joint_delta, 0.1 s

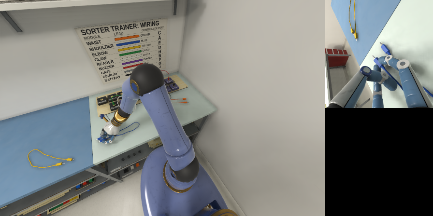R joints -10 31 12 121 75 40 41, 410 320 28, -5 73 -68, 5 -68 -74, 17, tips 0 27 99, 12 1 144, -11 1 143. Torso joints 455. Base. Camera 10 118 654, 57 -28 -77, -44 -90 0

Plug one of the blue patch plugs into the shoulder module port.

R463459460435358543661485t500500500i486499493m514498493 B500500500
